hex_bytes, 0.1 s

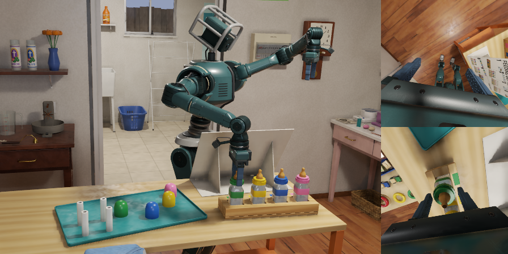R 192 552 1395, 0 100 0, -13 0 99, 62. L 604 231 1994, 0 100 0, -48 0 -88, 110. Base. Camera 689, 1 25 97, 100 -3 0

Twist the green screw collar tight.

8008008008007FA5776FC800800800800800800000800800800
